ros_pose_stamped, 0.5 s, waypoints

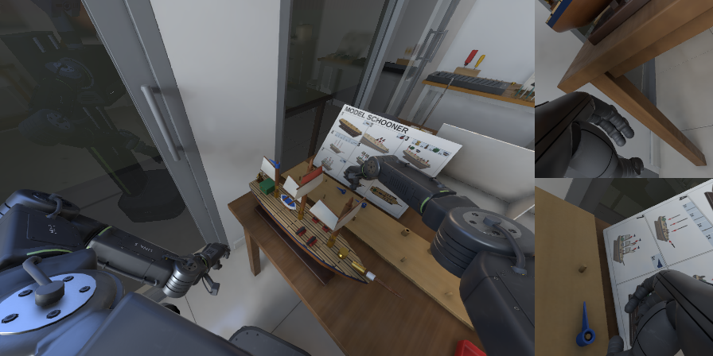R 728 -102 789, 0 0 -100, 93 37 0, 18, tips 14 18 91, 14 60 92, 5 36 62, -8 34 56, -18 32 50. L 305 262 682, 9 0 -100, -100 0 -9, 21, tips 13 -23 105, 19 -57 105, 5 -56 105, -8 -34 55, -18 -32 50. Base. Camera 131 31 1316, 67 26 -69, 35 -94 0
right_pose: {position: {x: 0.7284, y: -0.1022, z: 0.7895}, orientation: {x: -0.561, y: -0.828, z: 0.000, w: 0.000}}
right_gripper: {position: 0.0177}
right_thumb: {thumb_x: 0.0140, thumb_y: 0.0180, thumb_z: 0.0908}
right_index: {index_x: 0.0137, index_y: 0.0604, index_z: 0.0922}
right_middle: {middle_x: 0.0051, middle_y: 0.0363, middle_z: 0.0623}
right_ring: {ring_x: -0.0082, ring_y: 0.0338, ring_z: 0.0557}
right_little: {little_x: -0.0176, little_y: 0.0324, little_z: 0.0498}
left_pose: {position: {x: 0.3051, y: 0.2622, z: 0.6821}, orientation: {x: -0.705, y: 0.708, z: -0.031, w: 0.030}}
left_gripper: {position: 0.0211}
left_thumb: {thumb_x: 0.0127, thumb_y: -0.0226, thumb_z: 0.1045}
left_index: {index_x: 0.0194, index_y: -0.0565, index_z: 0.1049}
left_middle: {middle_x: 0.0051, middle_y: -0.0561, middle_z: 0.1049}
left_ring: {ring_x: -0.0082, ring_y: -0.0338, ring_z: 0.0554}
left_little: {little_x: -0.0175, little_y: -0.0325, little_z: 0.0498}
base: {forward: 0.0000, left: 0.0000, turn_left: 0.000}

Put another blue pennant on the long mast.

right_pose: {position: {x: 0.7085, y: -0.0951, z: 0.7531}, orientation: {x: -0.562, y: -0.827, z: -0.005, w: 0.002}}
right_gripper: {position: 0.0180}
right_thumb: {thumb_x: 0.0132, thumb_y: 0.0182, thumb_z: 0.0908}
right_index: {index_x: 0.0135, index_y: 0.0604, index_z: 0.0921}
right_middle: {middle_x: 0.0052, middle_y: 0.0366, middle_z: 0.0617}
right_ring: {ring_x: -0.0082, ring_y: 0.0337, ring_z: 0.0552}
right_little: {little_x: -0.0174, little_y: 0.0324, little_z: 0.0499}
left_pose: {position: {x: 0.3050, y: 0.2621, z: 0.6822}, orientation: {x: -0.705, y: 0.708, z: -0.030, w: 0.030}}
left_thumb: {thumb_x: 0.0121, thumb_y: -0.0228, thumb_z: 0.1043}
left_middle: {middle_x: 0.0047, middle_y: -0.0559, middle_z: 0.1049}
left_ring: {ring_x: -0.0082, ring_y: -0.0339, ring_z: 0.0555}
left_little: {little_x: -0.0173, little_y: -0.0324, little_z: 0.0498}
